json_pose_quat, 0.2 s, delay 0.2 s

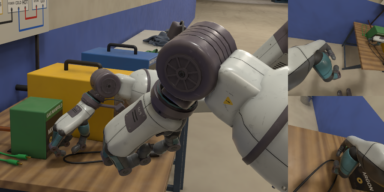R 772 -224 849, 12 -16 -98, 80 60 0, 8, tips 24 38 133, 26 78 135, 8 54 93. L 541 319 1089, -28 -61 -74, -91 -7 40, 13, tips 24 -35 133, 26 -82 135, 9 -55 93. Base. Camera 567 975 1382, -2 -96 -27, -100 1 5
{"right": {"position": [0.772, -0.224, 0.849], "rotation": [0.092, 0.443, 0.891, -0.045], "gripper": 0.008, "thumb": [0.024, 0.038, 0.133], "index": [0.026, 0.078, 0.135], "middle": [0.008, 0.054, 0.093]}, "left": {"position": [0.541, 0.319, 1.089], "rotation": [0.347, 0.726, -0.587, 0.086], "gripper": 0.013, "thumb": [0.024, -0.035, 0.133], "index": [0.026, -0.082, 0.135], "middle": [0.009, -0.055, 0.093]}, "base": [0.000, 0.000, 0.000]}

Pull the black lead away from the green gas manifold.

{"right": {"position": [0.772, -0.224, 0.832], "rotation": [0.095, 0.445, 0.889, -0.048], "index": [0.026, 0.078, 0.136]}, "left": {"position": [0.542, 0.319, 1.089], "index": [0.026, -0.082, 0.136]}}
